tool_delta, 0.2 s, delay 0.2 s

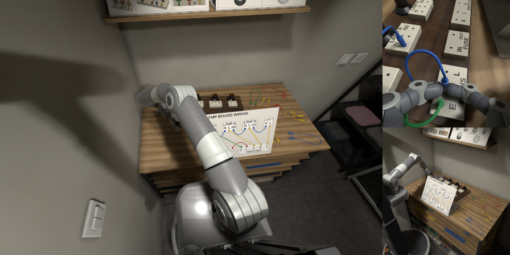R -67 819 678, 72 68 11, 14 0 -99, 4, tips 0 -18 158, 30 126 156, 0 10 160, -30 126 155. Base. Head -9 55. Camera 876, 0 82 57, 100 0 0

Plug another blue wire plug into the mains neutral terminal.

R499500500500500500496t500501499i500501499m500498499r500500500 B500500500
